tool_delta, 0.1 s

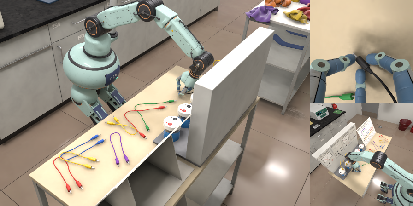R 160 966 1357, -31 90 31, 64 44 -63, 23, tips 0 -20 147, 17 8 146, -17 8 146. Base. Camera 984, 1 61 79, 100 -2 0

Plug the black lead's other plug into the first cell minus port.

R500500505501500500501t500503499i498502500m502502500 B500500500
